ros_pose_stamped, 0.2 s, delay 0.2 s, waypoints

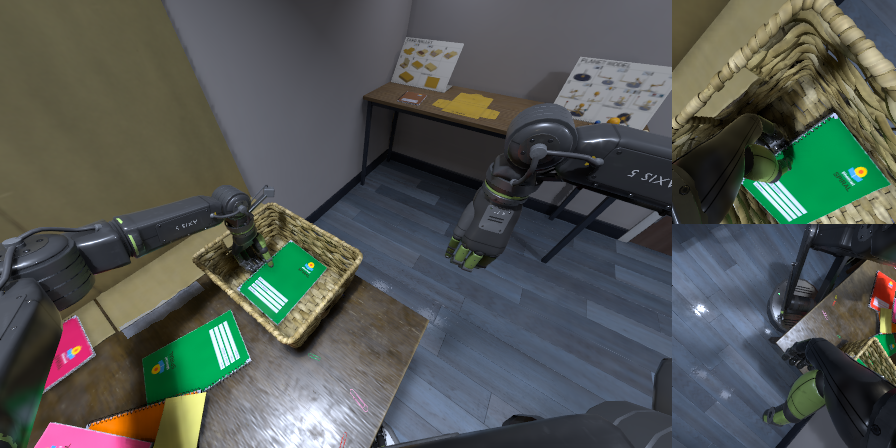R 365 -327 1000, 50 -31 -81, -69 43 -59, 80, tips 15 -1 125, 22 94 126, 4 94 125, -13 95 122, -27 94 107. L 516 122 791, -45 -45 -77, -55 -55 63, 9, tips 15 -42 122, 21 -66 125, 4 -66 125, -13 -67 122, -27 -68 109. Base. Head -8 46. Camera 103 -12 1357, 69 -10 -72, -14 -99 0
right_pose: {position: {x: 0.3649, y: -0.3267, z: 0.9998}, orientation: {x: -0.462, y: 0.830, z: -0.271, w: 0.152}}
right_gripper: {position: 0.0804}
right_thumb: {thumb_x: 0.0151, thumb_y: -0.0012, thumb_z: 0.1247}
right_index: {index_x: 0.0216, index_y: 0.0943, index_z: 0.1256}
right_middle: {middle_x: 0.0039, middle_y: 0.0942, middle_z: 0.1254}
right_ring: {ring_x: -0.0126, ring_y: 0.0948, ring_z: 0.1218}
right_little: {little_x: -0.0270, little_y: 0.0941, little_z: 0.1073}
left_pose: {position: {x: 0.5155, y: 0.1219, z: 0.7911}, orientation: {x: 0.871, y: -0.359, z: -0.128, w: 0.310}}
left_gripper: {position: 0.0085}
left_thumb: {thumb_x: 0.0155, thumb_y: -0.0424, thumb_z: 0.1224}
left_index: {index_x: 0.0212, index_y: -0.0659, index_z: 0.1247}
left_middle: {middle_x: 0.0039, middle_y: -0.0660, middle_z: 0.1250}
left_ring: {ring_x: -0.0129, ring_y: -0.0673, ring_z: 0.1217}
left_little: {little_x: -0.0274, little_y: -0.0683, little_z: 0.1089}
base: {forward: 0.0000, left: 0.0000, turn_left: 0.000}
head: {pan: -0.139, tilt: 0.801}

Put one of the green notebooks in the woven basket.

right_pose: {position: {x: 0.3649, y: -0.3267, z: 0.9998}, orientation: {x: -0.460, y: 0.832, z: -0.271, w: 0.150}}
right_gripper: {position: 0.0801}
right_thumb: {thumb_x: 0.0151, thumb_y: -0.0011, thumb_z: 0.1247}
right_index: {index_x: 0.0212, index_y: 0.0947, index_z: 0.1256}
right_middle: {middle_x: 0.0039, middle_y: 0.0944, middle_z: 0.1254}
right_ring: {ring_x: -0.0126, ring_y: 0.0950, ring_z: 0.1218}
right_little: {little_x: -0.0272, little_y: 0.0956, little_z: 0.1071}
left_pose: {position: {x: 0.5284, y: 0.1343, z: 0.7881}, orientation: {x: 0.888, y: -0.367, z: -0.104, w: 0.257}}
left_gripper: {position: 0.0036}
left_thumb: {thumb_x: 0.0154, thumb_y: -0.0436, thumb_z: 0.1222}
left_index: {index_x: 0.0213, index_y: -0.0605, index_z: 0.1232}
left_middle: {middle_x: 0.0039, middle_y: -0.0641, middle_z: 0.1241}
left_ring: {ring_x: -0.0121, ring_y: -0.0651, ring_z: 0.1204}
left_little: {little_x: -0.0274, little_y: -0.0689, little_z: 0.1089}
base: {forward: 0.0000, left: -0.0001, turn_left: -0.001}
head: {pan: -0.137, tilt: 0.801}
